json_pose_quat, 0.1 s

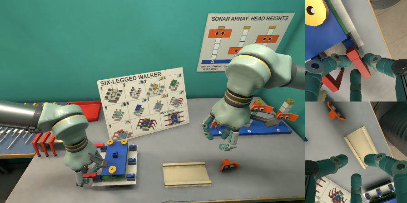R 348 -288 225, 0 0 -100, -34 94 0, 31, tips 0 -23 147, 20 11 147, -20 12 147. L 408 137 87, -6 5 -100, -99 15 6, 21, tips 0 22 147, 14 -8 145, -14 -9 146. Base. Head -13 38. Camera 110 -21 602, 76 -18 -62, -23 -97 0
{"right": {"position": [0.348, -0.288, 0.225], "rotation": [0.001, 0.173, -0.985, -0.002], "gripper": 0.031, "thumb": [0.000, -0.023, 0.147], "index": [0.020, 0.011, 0.147], "middle": [-0.020, 0.012, 0.147]}, "left": {"position": [0.408, 0.137, 0.087], "rotation": [0.006, 0.650, -0.759, -0.037], "gripper": 0.021, "thumb": [0.000, 0.022, 0.147], "index": [0.014, -0.008, 0.145], "middle": [-0.014, -0.009, 0.146]}, "base": [0.000, 0.000, 0.000], "head": [-0.231, 0.663]}

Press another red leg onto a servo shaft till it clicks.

{"right": {"thumb": [0.000, -0.023, 0.146], "index": [0.020, 0.011, 0.146]}, "left": {"position": [0.408, 0.137, 0.102], "gripper": 0.025, "thumb": [0.000, 0.021, 0.147], "index": [0.018, -0.010, 0.147], "middle": [-0.018, -0.011, 0.146]}, "head": [-0.233, 0.663]}
